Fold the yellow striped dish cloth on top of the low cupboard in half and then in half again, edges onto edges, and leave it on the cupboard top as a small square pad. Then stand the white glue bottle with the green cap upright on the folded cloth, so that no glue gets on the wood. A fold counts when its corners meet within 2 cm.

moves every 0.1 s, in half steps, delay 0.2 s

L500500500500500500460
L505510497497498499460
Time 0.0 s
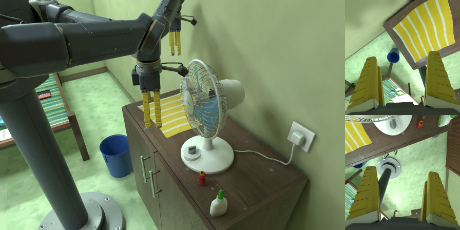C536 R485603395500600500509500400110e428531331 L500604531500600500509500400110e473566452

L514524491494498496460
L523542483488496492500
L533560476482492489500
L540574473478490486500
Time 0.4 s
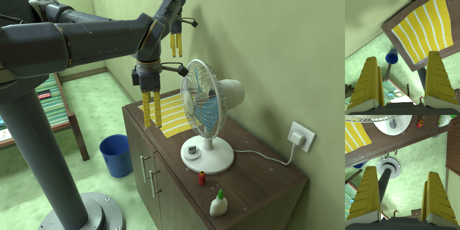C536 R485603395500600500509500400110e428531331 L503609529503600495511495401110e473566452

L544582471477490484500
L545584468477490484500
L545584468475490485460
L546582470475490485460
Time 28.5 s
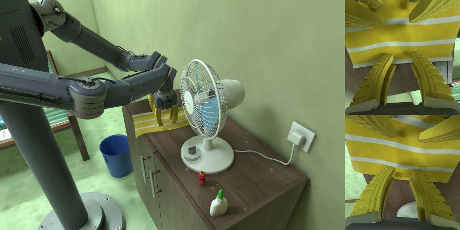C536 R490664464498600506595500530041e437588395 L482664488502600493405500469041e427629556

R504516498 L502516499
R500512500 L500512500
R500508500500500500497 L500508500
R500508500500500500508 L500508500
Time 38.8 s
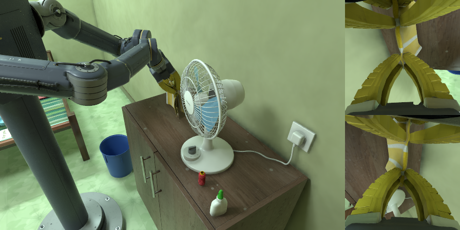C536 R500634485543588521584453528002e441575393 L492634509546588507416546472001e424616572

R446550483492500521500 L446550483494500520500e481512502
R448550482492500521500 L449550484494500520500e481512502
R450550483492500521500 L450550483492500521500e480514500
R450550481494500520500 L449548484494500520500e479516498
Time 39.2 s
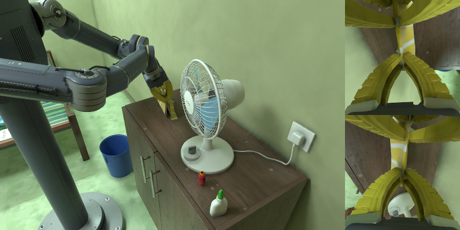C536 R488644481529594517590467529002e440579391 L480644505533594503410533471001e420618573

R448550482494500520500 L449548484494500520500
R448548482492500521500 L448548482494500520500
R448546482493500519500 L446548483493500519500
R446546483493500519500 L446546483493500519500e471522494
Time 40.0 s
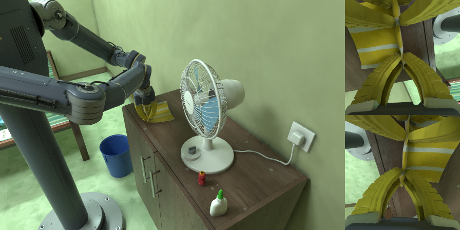C536 R466665474501600508595496531002e437589389 L458665497505600494405503469001e409626572

hold
hold
hold
hold
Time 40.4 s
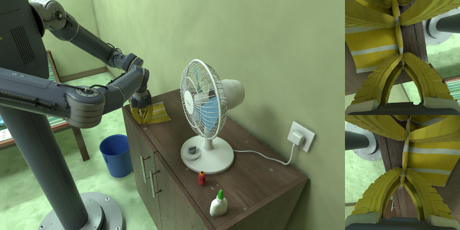C536 R461667472498600507595500531002e437591388 L454667496502600494405500469001e408627571

R500500500500500500540 L498502501498500501540
R500500500500500500540
R499500498500500500540
R499500498500500500540
R500500500500500500540
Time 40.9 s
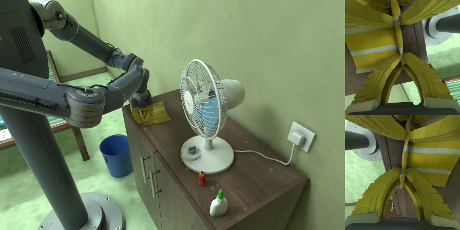C536 R461667472498600507595500531010e437591388 L453667496502600493405500469001e407627572

hold
hold
hold
hold
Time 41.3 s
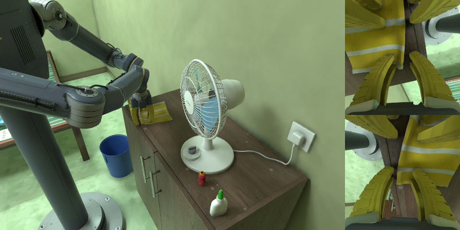C536 R461667472498600507595500531051e437591388 L453667496502600493405500469041e407627572

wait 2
L499500498
R497498499
L497498499
R498488496 L496492502
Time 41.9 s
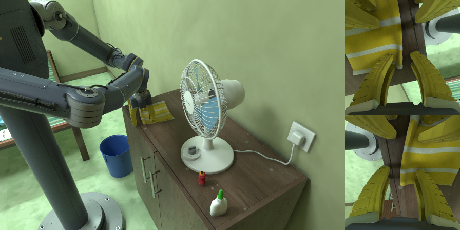C536 R461667472498600507595500531063e437591388 L453667496502600493405500469041e407627572

R497472495500498500500 L497486503
R502456479499494498500 L497474508
R509444458498488496500 L495462513
R521444435495480494500 L498456525e514456531
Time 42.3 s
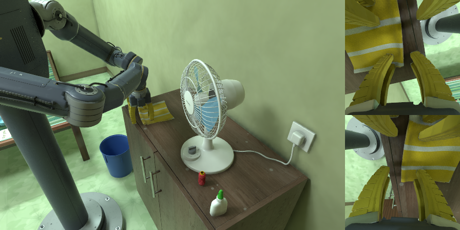C536 R461661470499600506594499533063e439586384 L452664497502600493405500469041e409624574

R533460419493472490500 L501456541e503450540
R542476410492468488500 L506460555e491444546
R545482406492468488500 L509466562e480446547
R543482407494468487500 L511472567e472450544
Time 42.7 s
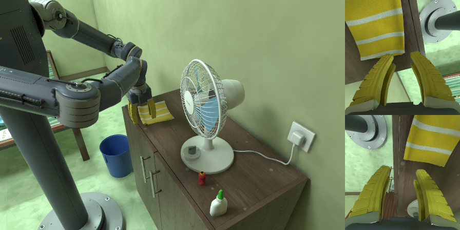C536 R468652453506600503586494551063e440579370 L453654505502600493405500469041e409613583

R545480406493466485500 L511474567e468452541
R545480406491466486500 L511474566e468456537
R545482406491468486500 L511474567e466462531
R545482406491468486500 L511476567e466468527
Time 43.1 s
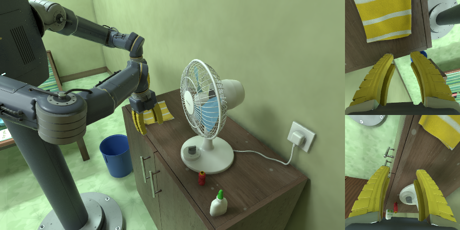C536 R477648433515599500569489571063e436577353 L455648520502600492405500469041e402603592

R545482406491468486500 L511476567e465474520
R544482409493468485500 L511474567e468480517
R544482409493468485500 L511474566503498501500e471486513
R545480406493466485500 L509476562
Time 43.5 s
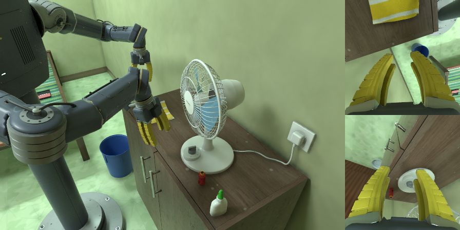C536 R486644415524597500551487585063e432576341 L457643533502600492405500469041e395598596

R543480407492466488500 L509480558
R543480407491468486500 L508482551
R546482408493468485500 L507484543
R545482406493466485500 L506488532
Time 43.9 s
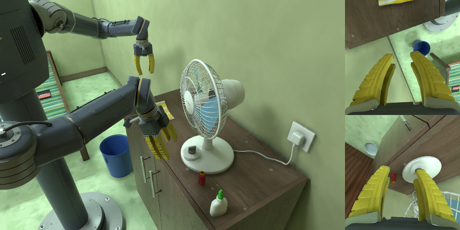C536 R495640394534594502527488596063e424576327 L459638546502600492405499469041e389596598

R545480406493466485500 L504492522
R543480407493468485500 L502494514
R543480407493468485500 L501498506e499506498
R547486410493466485500 Le501506497
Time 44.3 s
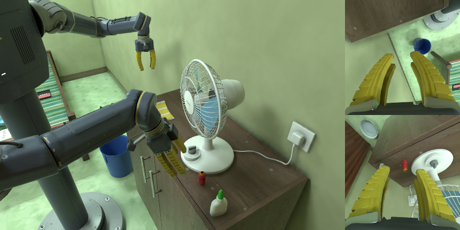C536 R507635371543590508498492600063e414577313 L460636553502600493405499468041e386594599

R553496414493466485500
R553512429494474487500
R549534458496482491500
R540544486497490495500
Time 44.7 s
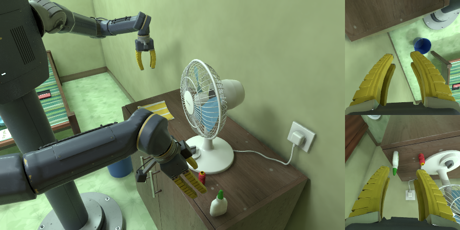C536 R516634354548586514476498597063e410578309 L460635553502600493405500468041e386595599

R529536500
R515522504
R504512505
hold
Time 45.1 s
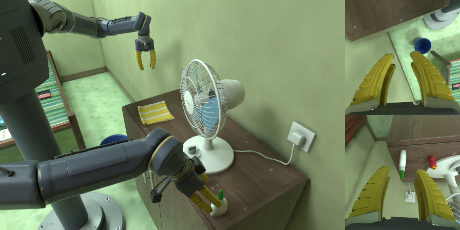C536 R524642351550585516470499595063e413583315 L460636553502600493405499468041e386595599

R501500502499500498500
hold
hold
R506512504
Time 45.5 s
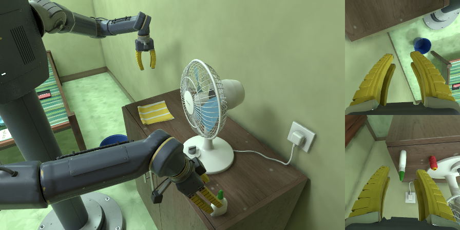C536 R524642351551585516470500595063e413584315 L460635553502600493405499468041e386595599

R514526507
R523540511
R528550509
R529552511
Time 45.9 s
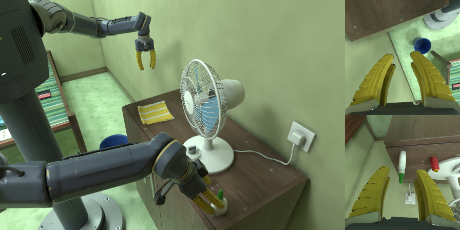C536 R526646352551585516470500595063e414585317 L460636553502600493405499468041e386595599

R527548510
R521538508
R515526504
R508512503
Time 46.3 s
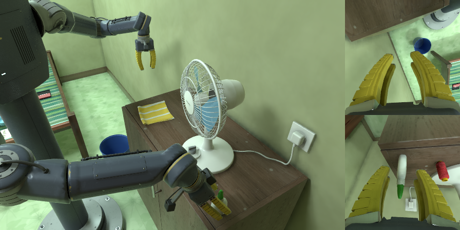C536 R532657354550585516470500595063e419590326 L460636553502600493405499468041e387595599

hold
hold
hold
R500500500500502500460
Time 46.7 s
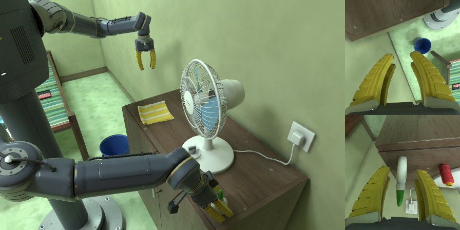C536 R534659355551585516470500595063e420592330 L460635553502600493405499468041e386595599

R500500500500500500460
R500500500500500500460
R500500500
hold
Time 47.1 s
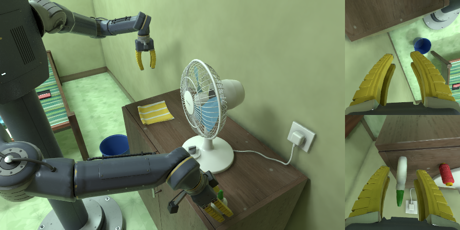C536 R534659355551585516470500596062e420592330 L460635553502600493405499468041e386595599

R500500500500500500460
R500500500500500500460
hold
hold
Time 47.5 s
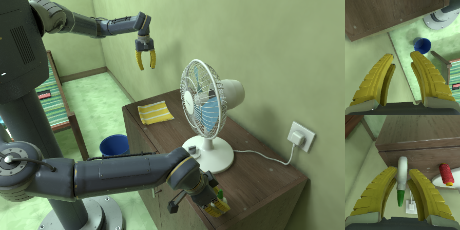C536 R534659355551585516471500596024e420592330 L460635553502600493405499468041e386595599

hold
hold
hold
R498484496
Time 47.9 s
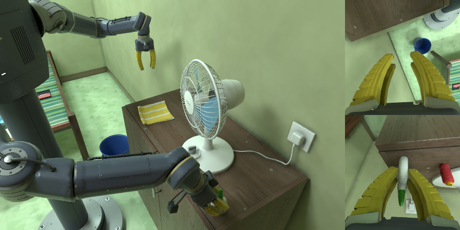C536 R533659355551585516471500596021e420592330 L460635553502600493405499468041e386595599

R492464497
R478442510500498500500e485468458
R460432527500496500500e478462448
R447436547501494502500
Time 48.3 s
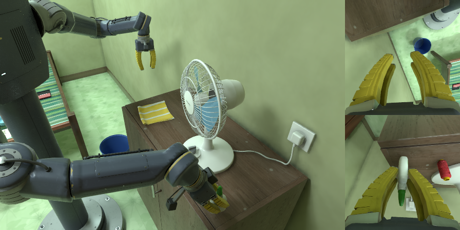C536 R532654355551585515471500596021e420591327 L460635553502600493405499468041e386595599

R439446564501492502500
R436454571501492502500
R435456574501492502500
R435458574501492502500
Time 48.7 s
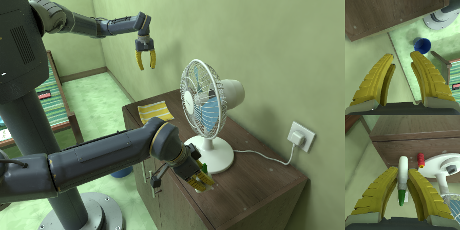C536 R519639368551584517466501594021e414583315 L460636553502600493405499468041e386595599

R437462578501492502500
R439464581501492502500
R440470585501492502500
R444474588501492502500
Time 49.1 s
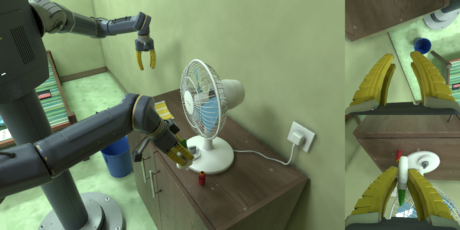C536 R505631384550584520461501592021e413579313 L460635553502600493405499468041e386595599

R445478590501492502500
R448484592501492502500
R452490595501494502500
R455496598501494502500
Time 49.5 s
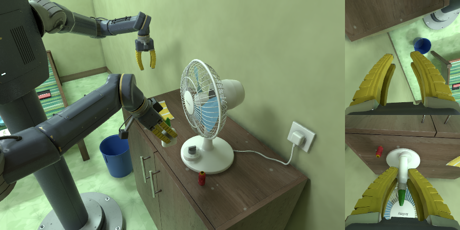C536 R493626404548585523456501590021e418577318 L460635553502600493405499468041e386595599

R457502597500492500500
R461506597500492500500
R464512598501492502500
R467516601501492502500
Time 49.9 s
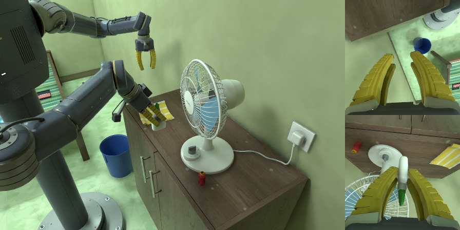C536 R484626422547585525452501588021e424577326 L460635553502600493405499468041e387595599

R472520601500492500500e532526578
R476526599502494499500
R477532599502494499500
R481534597500492500500
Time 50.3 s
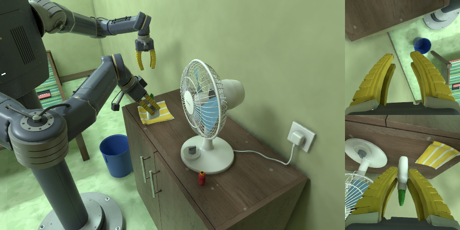C536 R478630444545585528447500585021e431580342 L460636553502600493405499468041e387595599

R482536599500494500500
R484536598501494497500
R485540595502494499500e503540587
R489544591500494500500e497542583
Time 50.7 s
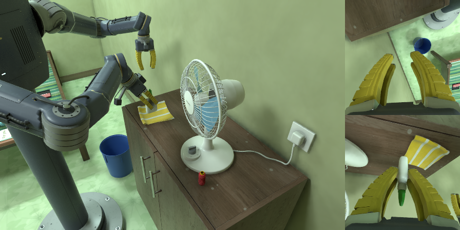C536 R473639469543585530443500582021e436588365 L460635553502600493405499468041e387595599

R496548581500494500500
R503550563502496499500
R510550541
R512540521
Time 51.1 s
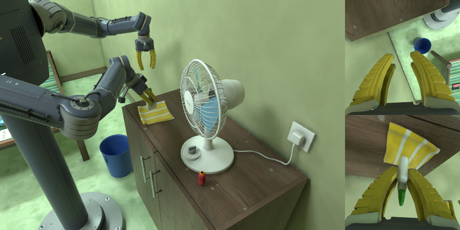C536 R472649486542585532440500580021e435596382 L460636553502600493405499468041e387595599

R511530510
R507522501
R502514499
R501510497
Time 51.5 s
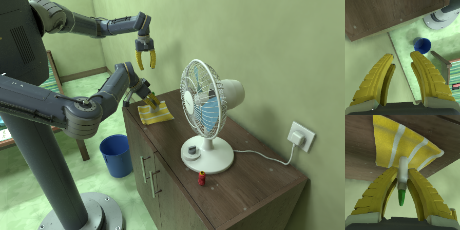C536 R474656490542585532440500580021e433600386 L460636553502600493405499468041e386595599

R501508497
R502506499
R500504500
hold
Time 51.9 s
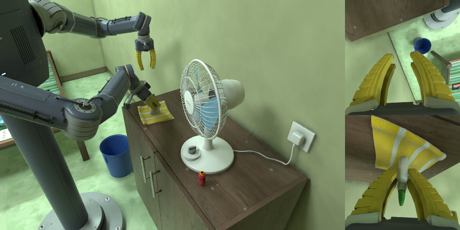C536 R474658490542585532440500580021e433600386 L460635553502600493405499468041e386595599

hold
hold
R500502500500500500540
R500502500500500500540
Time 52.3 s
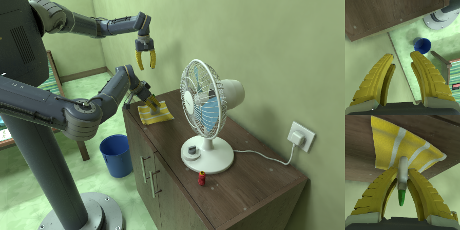C536 R474658490542585532440500580021e433601386 L460635553502600493405499468041e386595599

R500502500500500500540
R500502500500500500540
R500502500500500500540
R500502500498500501540
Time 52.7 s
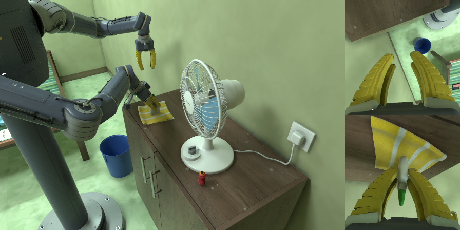C536 R474658490542585533440500580021e433601386 L460635553502600493405499468041e386595599

R500502500498500501540
R500500500500500500540
R500498500500500500529
hold
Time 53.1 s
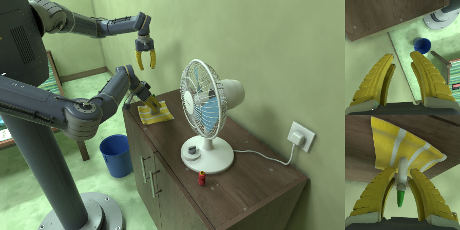C536 R474658490542585532440500580039e433601386 L460636553502600493405499468041e386595599

hold
hold
hold
hold
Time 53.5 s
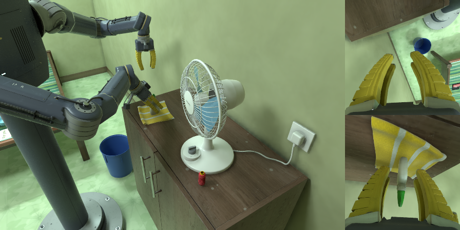C536 R474658489542585532440500580063e433600386 L460635553502600493405499468041e386595599

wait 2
R497494499
R490486493
R483474486
R476460480
R467448476
R456438472
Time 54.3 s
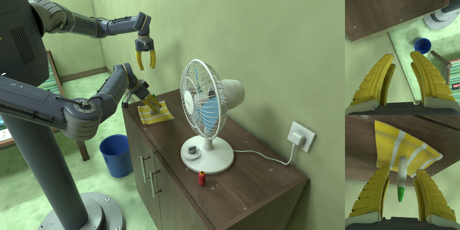C536 R472655488542585532440500580063e434599384 L460636553502600493405499468041e386595599

R449434466e513466465
R445432466e511464466
R444434464
R442438465
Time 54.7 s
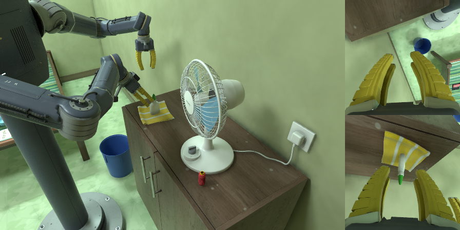C536 R461640481543585532440500580063e437591375 L460636553502600493405499468041e386595599

R445444466498500501500
R452452472
R461464478
R473474484
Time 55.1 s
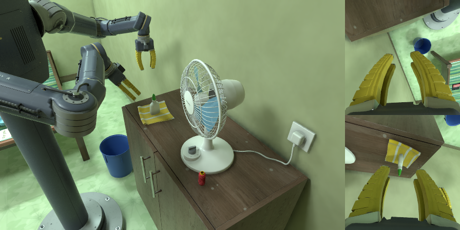C536 R451628474543584532440500580063e439583370 L460635553502600493405499468041e386595599

R483484492
Re500498500
R498498501
hold
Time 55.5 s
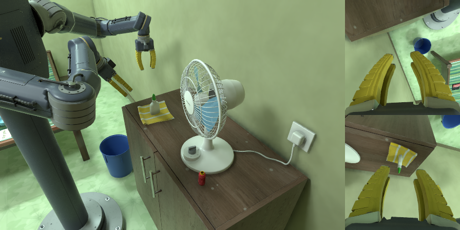C536 R444622470543585532440500580063e440576368 L460635553502600493405499468041e386595599

hold
hold
hold
hold
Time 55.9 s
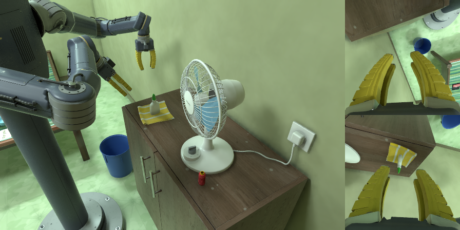C536 R444622471542585532440500580063e440576368 L460636553502600493405499468041e386595599

hold
hold
hold
hold
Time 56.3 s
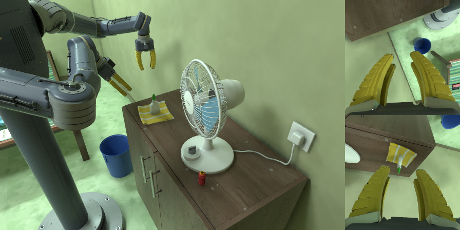C536 R444622470542585532440500580063e440576368 L460635553502600493405499468041e386595599

hold
hold
hold
hold
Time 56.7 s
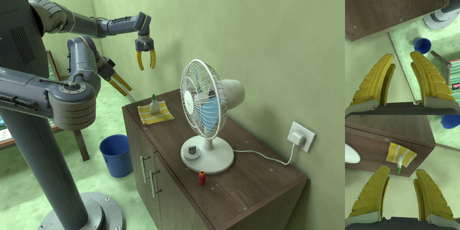C536 R444622470542585532440500580063e440576368 L460635553502600493405499468041e386595599

done
